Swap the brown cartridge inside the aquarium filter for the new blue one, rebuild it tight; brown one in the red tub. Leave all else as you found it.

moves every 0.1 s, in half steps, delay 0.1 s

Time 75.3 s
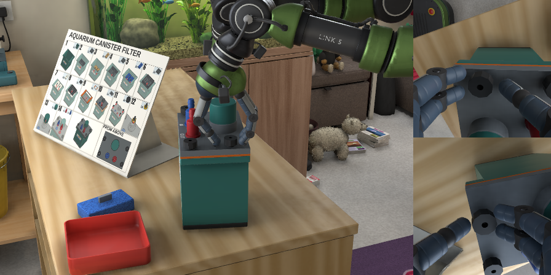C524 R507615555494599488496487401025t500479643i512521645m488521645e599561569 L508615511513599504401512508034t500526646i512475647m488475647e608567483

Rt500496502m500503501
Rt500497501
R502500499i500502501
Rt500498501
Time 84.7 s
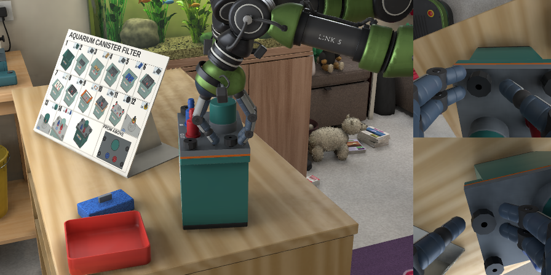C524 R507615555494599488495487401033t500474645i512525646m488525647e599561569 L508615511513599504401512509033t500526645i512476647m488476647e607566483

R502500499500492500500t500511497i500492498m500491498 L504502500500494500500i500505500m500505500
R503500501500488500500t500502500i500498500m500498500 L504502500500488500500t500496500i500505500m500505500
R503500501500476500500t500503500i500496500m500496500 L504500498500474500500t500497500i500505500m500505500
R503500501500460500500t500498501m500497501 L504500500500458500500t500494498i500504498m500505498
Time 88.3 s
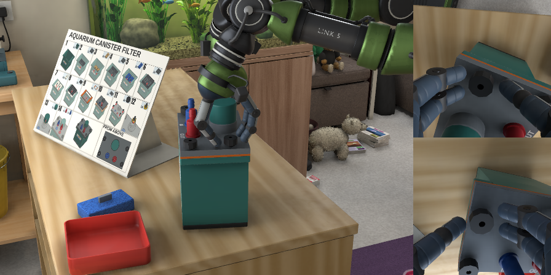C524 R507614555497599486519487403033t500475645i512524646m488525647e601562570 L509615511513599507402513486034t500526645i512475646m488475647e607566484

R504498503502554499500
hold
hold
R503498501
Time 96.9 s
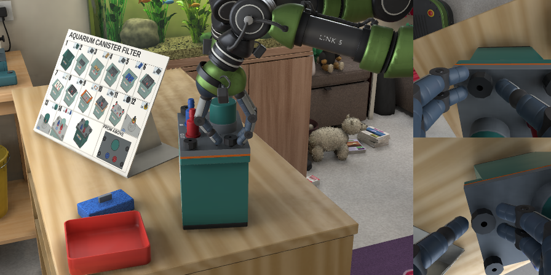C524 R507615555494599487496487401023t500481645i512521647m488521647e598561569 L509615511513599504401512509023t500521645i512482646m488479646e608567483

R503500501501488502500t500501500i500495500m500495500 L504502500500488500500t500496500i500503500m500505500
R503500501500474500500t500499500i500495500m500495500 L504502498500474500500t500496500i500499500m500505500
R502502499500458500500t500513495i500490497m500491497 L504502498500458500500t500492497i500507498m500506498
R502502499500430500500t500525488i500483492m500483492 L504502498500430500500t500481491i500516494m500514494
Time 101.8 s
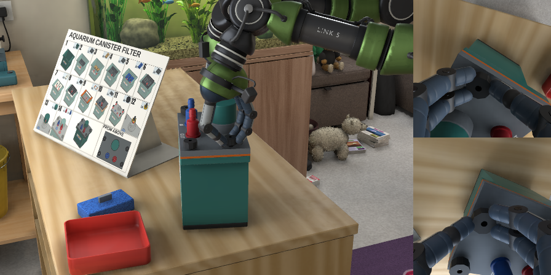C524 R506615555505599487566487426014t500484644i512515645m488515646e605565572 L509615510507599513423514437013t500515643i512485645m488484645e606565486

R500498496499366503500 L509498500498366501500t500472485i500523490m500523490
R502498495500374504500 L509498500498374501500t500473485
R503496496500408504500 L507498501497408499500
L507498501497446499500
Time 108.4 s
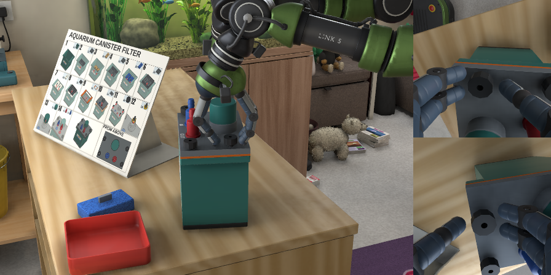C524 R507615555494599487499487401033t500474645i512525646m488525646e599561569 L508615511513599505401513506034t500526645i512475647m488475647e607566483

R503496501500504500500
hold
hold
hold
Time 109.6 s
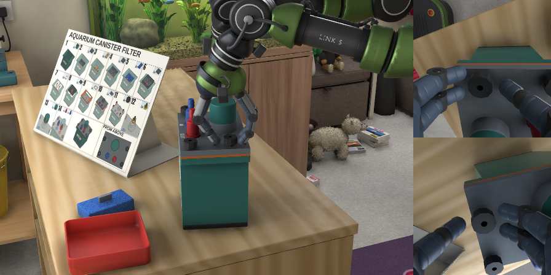C524 R507614555494599488495487401029t500477645i512523646m488523646e598561569 L508615511513599505401512509030t500524645i512477647m488477647e608567483

R504502500500486500500t500504500i500496500m500496500 L504502500500488500500t500495500i500505500m500505500
R503502501501474502500t500503501i500497501m500497501 L503500501500476500500t500497500i500505500m500505500
R502500499501460502500t500503500i500499501m500498500 L504500500500460500500t500496499i500503499m500503499
R502502499501430502500t500521490i500485494m500484494 L504500498500430500500t500484493i500512495m500512495
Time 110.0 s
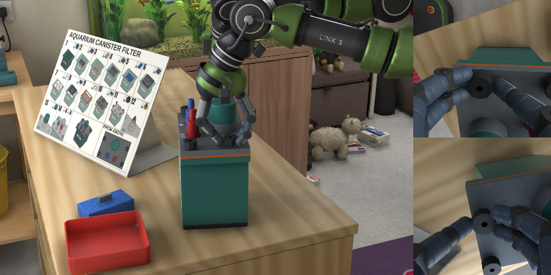C524 R507614555495599487502487401019t500482645i512517646m488519646e599561569 L509615510513599506401513503019t500518645i512482647m488481647e608567483

R499502498500402500500t500534478i500473486m500473486 L505502497500402500500t500474486i500519491m500520491
R499502498500382500500t500534477m500473486 L505502497497382499500t500476487i500518492m500518492
R501500497501372502500t500533479i500474488m500473487 L508502498497372499500t500475487i500519492m500520492
R500498496499368503500t500533479i500473487m500471486 L508500498497368499500t500473485i500522490m500522490
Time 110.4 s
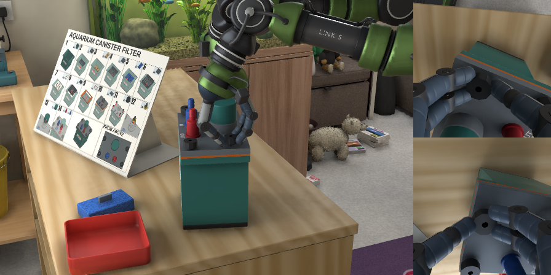C524 R506615555502599486545487411013t500486643i512515645m488516645e603564570 L509615510510599511409513460014t500515644i512485645m488484645e607566485

R502498495499366503500t500535477i500471486m500470485 L509500500498366501500t500472485m500523490
R502500495499368503500i500471485 L509500500498366501500
R502500495499374503500 L509500500497374499500t500473485
R503502496499408503500t500533479i500472486 L507500501497408499500
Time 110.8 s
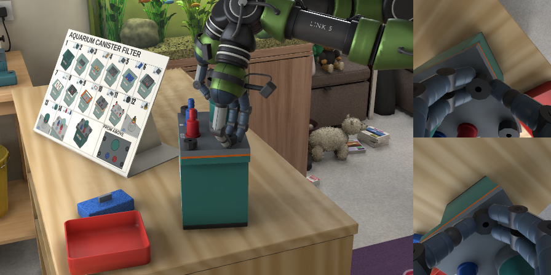C524 R506615555511599491595487472012t500486643i512515645m488516645e607566574 L509616510499599514467513406013t500515643i512485645m488484645e602563489

hold
R504500498499478503500
Rt500531482i500474488m500473487 L504498500500494500500
R504500498498498501500t500526486i500479491m500477490
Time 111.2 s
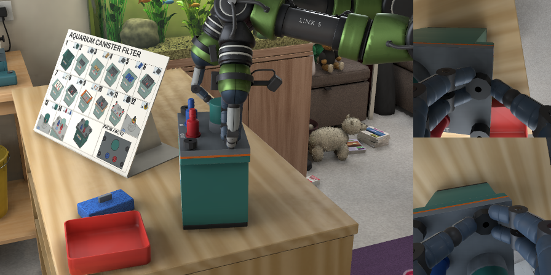C524 R506615554512599495599488503012t500486642i512515645m488516645e607566575 L509616510495599512498512401013t500515643i512485645m488484645e599561490

Rt500522489i500482492m500480491
hold
hold
hold
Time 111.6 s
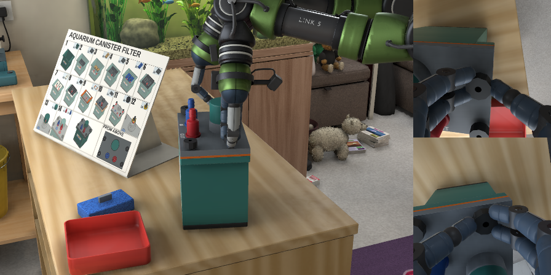C524 R506615554512599494599488503013t500486643i512515646m488517645e607566575 L509615510495599513498512401013t500515643i512485645m488484645e599561490

R504502500
R504504500
hold
hold
R504504500t500524488i500480492m500478490
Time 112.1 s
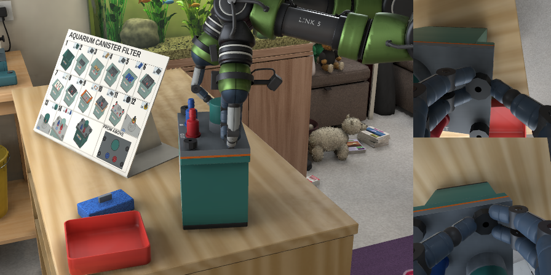C524 R506615554512599494599488503013t500486643i512515646m488517645e607566575 L509615510495599513498513401013t500515643i512485645m488484645e599561490

Rt500527485i500478490m500475488
Rt500530482i500475488m500472486 Lt500474486m500522490
Rt500531481i500474487m500471485
L503498501
R504500500 L504496500
R506498499 L504494500
R506496499 L504492500
R506492499t500527486i500478490m500475488 L504492500
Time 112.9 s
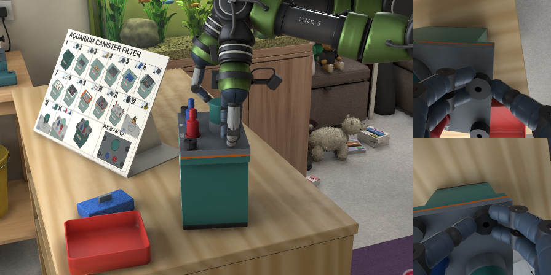C524 R506615554512599494599488503013t500486642i512515645m488516645e607566575 L509615510495599513498513401013t500515643i512485645m488484645e599561490

R504490500t500523489i500481492m500478490 L504490500
R504488500t500527486i500478490m500475488 L504488500
R504488498t500522489i500482493m500479490 L504486500
R504488498t500522490i500483493m500479491 L504488498
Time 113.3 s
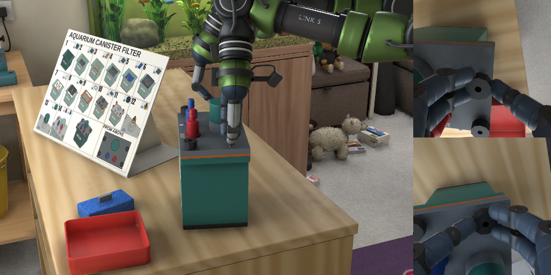C524 R506613555512599494599488503013t500486643i512515646m488516645e607566575 L510613510495599513498513401013t500515643i512485645m488484645e599561490

Rt500521490
hold
hold
hold
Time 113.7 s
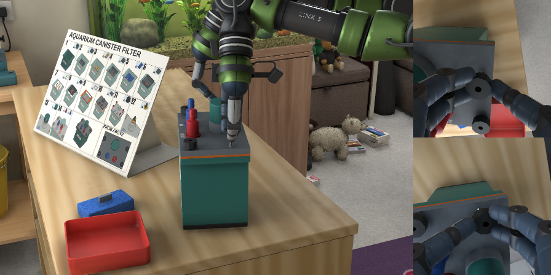C524 R506612554512599494599488503013t500486643i512515646m488517645e607566575 L509612510495599513498513401013t500515643i512485645m488484645e599561490

R507494514500504500500t500520490i500484493m500480491 L518490500500502500500
R510490531500510500500 L536484501500506500500
R515502550502516499500 L563488503500510500500
R518522565503520501500 L585504506500512500500
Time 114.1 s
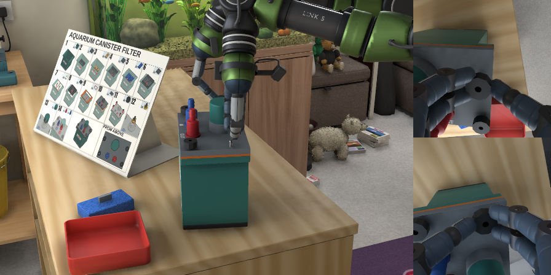C524 R507611558512599494599488499013t500486643i512515646m488517645e608567576 L513610510496599513496513401013t500515643i512485645m488484645e603563489

R514554571500522500500 L594534510500512500500
R507582570501522502500 L592564511500512500500
R498604561500520500500 L580592510500510500500
R491618551500518500500 L567610510500510500500
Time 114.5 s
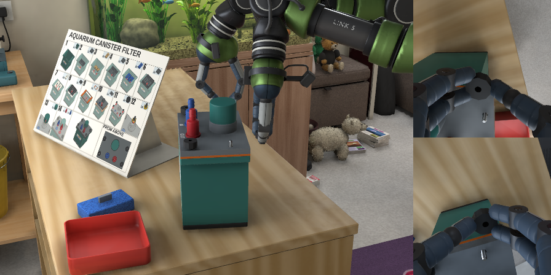C524 R508621569511599493598488487013t500486643i512515646m488517645e611568579 L527618512496599513489513401013t500515643i512485645m488484645e615569486

R489622541500516500500t500524488i500481492m500477489 L553622508500510500500
R485620534499516503500t500527485i500479490m500475487 L539628508500510500500
R483606528500518504500t500530483i500476489m500472485 L532628507500510500500
R479592526499518507500t500529483 L527624505500510500500
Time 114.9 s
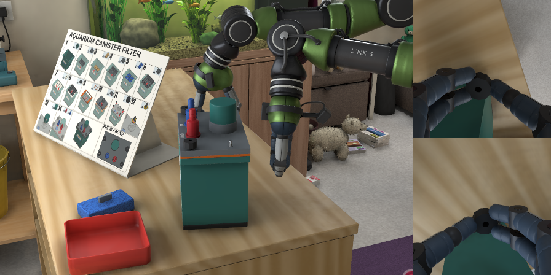C524 R505640575511599491597487478013t500486643i512515646m488516645e607566581 L534637513497599513484512402013t500515643i512485645m488484645e621571484

R477574522500518509500 L523614502501508502500
R476562520500516509500m500473486 L519604502501508502500
R477546516503514510500t500526485 L516588501
R475528512501510511500t500524487 L512572503
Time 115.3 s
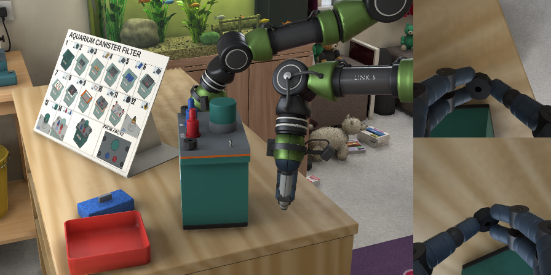C524 R503654579509599490594488469009t500489641i512517646m488515645e600563581 L537655513498599513480512403013t500515643i512485645m488484645e620571485

R472508507502506513500 L510554502500502500500
R477496502t500523488 L507540501
R472474498 L504524500
hold
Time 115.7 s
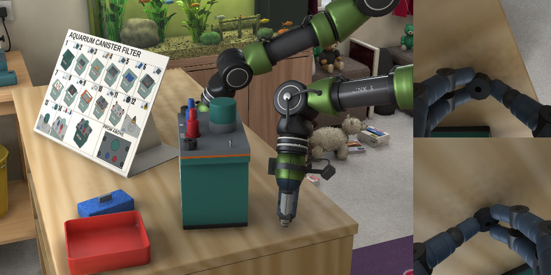C524 R504662579510599490594487467009t500489641i512517646m488514645e596560581 L537662514498599513479513403013t500515643i512485645m488484645e618570487

R466456499t500524487i500475488m500478490
Rt500525486i500474488m500478489
hold
Rt500525486i500472487m500476488
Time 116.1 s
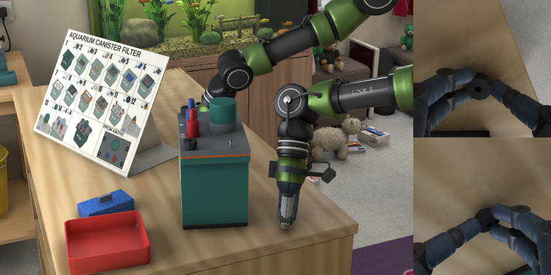C524 R504662579510599491594487467009t500490640i512518646m488515645e595560581 L537663514498599513479513403013t500515643i512485645m488484645e618570487

Rt500526485i500471486m500475487
Ri500470485m500474486 Lt500475487
L500498500
hold
hold
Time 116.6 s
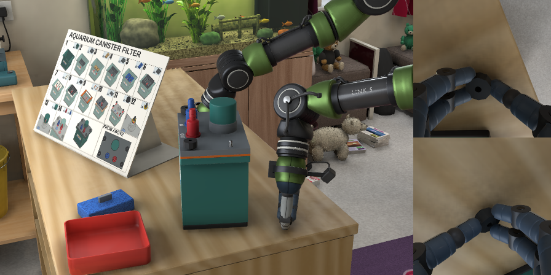C524 R504662579510599491594487467009t500491640i512518646m488515646e595560581 L537663514498599513479513403013t500515643i512485645m488484645e617570487

hold
R467456500
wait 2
R466454499t500514493i500484494m500486494 Lt500487495i500511496m500512496
R465454497t500501500i500499500m500500501 Lt500501500i500501500m500501500
R465452497t500498500i500501500m500502500 Lt500501500i500499500m500499500
R463450498t500497501i500502500m500503500 Lt500502500i500497500m500497500
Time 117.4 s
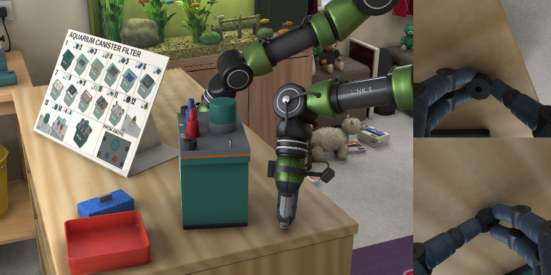C524 R504662579510599491594487467010t500490639i512520647m488515646e595560581 L537663514498599513479513403016t500517644i512484646m488484646e617570487

Rt500496501i500503500m500505500 Lt500502500i500496500m500496500
Rt500490503i500508500m500511501 Lt500508500i500491500m500492500
Rt500484505i500508500m500513501 Lt500511500i500490500m500490500
Rt500484505 Lt500509501i500492501m500493501
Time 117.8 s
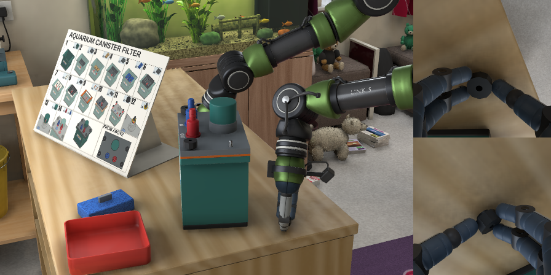C524 R504663579510599491594487467023t500483641i512525647m488522646e596560581 L537663514498599513479513403026t500522644i512478646m488478646e617570487

Rt500491503i500502500m500505500
Rm500501500 Lt500502501
Rm500499500 Lt500502501
Lt500502501
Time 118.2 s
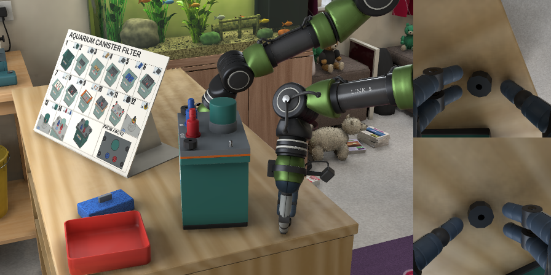C524 R504662579510599491594488467040t500472645i512529647m488529646e596560581 L537663514498599513479512403038t500528645i512472647m488472647e618570487

R460446499
R462446499 Lt500503501
hold
R464448499
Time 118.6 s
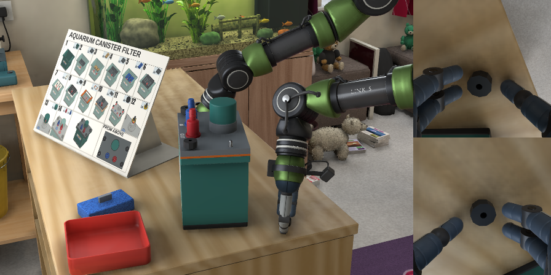C524 R503662579510599491594488467040t500472645i512529647m488528646e595560581 L537662514498599513479512403038t500528645i512472647m488472647e618570487

Lt500503501
Lt500504501
hold
R464444499 L504496498
R467432500 L504480498
R475424499499502512500 L504462498501502502500
R479406499500516509500 L500432491501514502500t500499500
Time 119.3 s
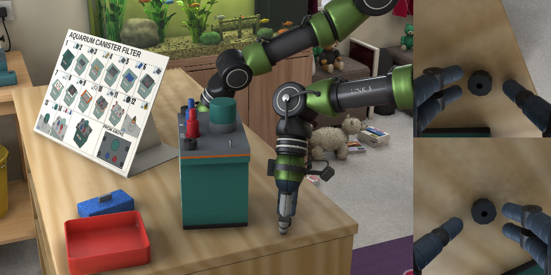C524 R503661579510599491594488467040t500472645i512529647m488528646e598562581 L537661514498599513479512403042t500531646i512472647m488472647e619570486

R478386500502536508500 L493406481499532503500
R468364498503560507500 L481378469497554504500t500498499
R459350498505580506500 L470360461496570502500
R449342496505594506500 L455350457496582502500
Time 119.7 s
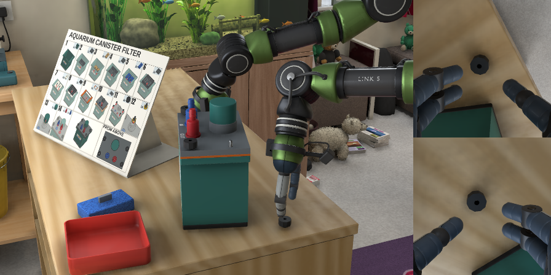C524 R503648579509599490585487449040t500472645i512529647m488528646e602564580 L535646511499599513462512408040t500530646i512472647m488472647e625572482

R446340493504602509500 L439348456496586502500
R446340479503604510500 L419354461496590500500
R449344467501602511500 L401360470496590500500
R452352447498598510500 L388380483497586499500
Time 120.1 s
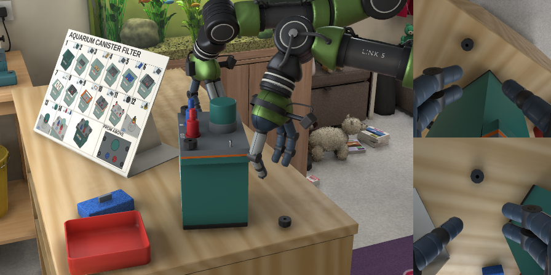C524 R497626578502599489546490412040t500472645i512529647m488528646e594559577 L525622505505599511424511436040t500529645i512472647m488472647e620571481

R455362433496592511500 L378402495499582498500
R457378419494584512500 L376432506502574499500
R457392410494574514500 L381454515502564499500
R458408407492562515500 L397476521502554499500
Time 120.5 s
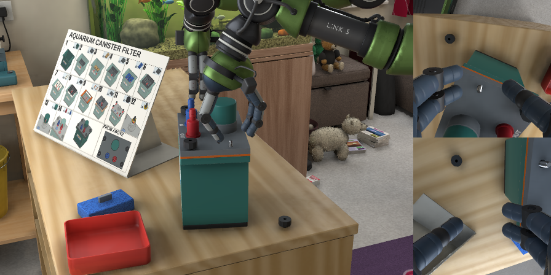C524 R492610568495599490498490401040t500472645i512529647m488528646e584551571 L505607504510599507404512474040t500529645i512472647m488472647e602564483

R458420413490552516500 L411486527503544501500
R463438431491538518500 L436500524504532503500
R467454454 L462512518504520505500
R469460473493510519500 L485518510502510504500
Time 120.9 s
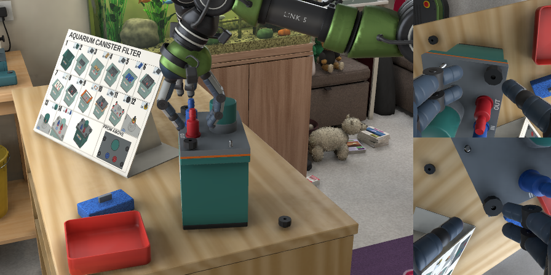C524 R489607556492599490470488405040t500472645i512529647m488528646e579544565 L491605508512599506401513498040t500529645i512472647m488472647e591557485

hold
hold
hold
hold
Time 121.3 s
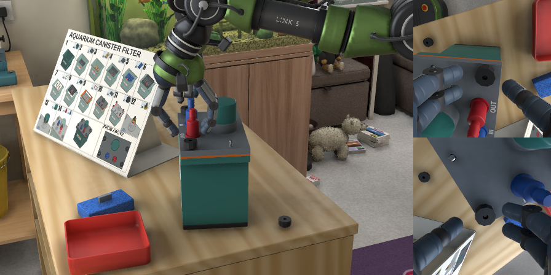C524 R490609554493599490468488406040t500472645i512529647m488528646e578544565 L490609508513599505401513501040t500529645i512472647m488472647e591557485

L495484503
R465438492
hold
R463436493495500522500
R461432492
R461432492
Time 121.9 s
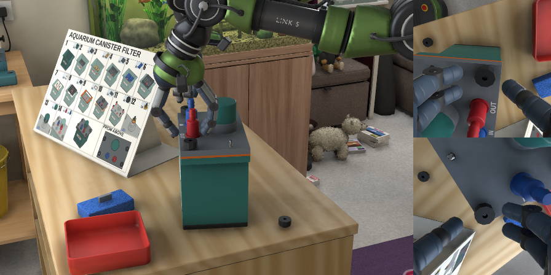C524 R489609554492599490468488406040t500472645i512529647m488528646e578544565 L490609509513599505401513501040t500529645i512472647m488472647e591557485

R463432491
L495482503
hold
hold
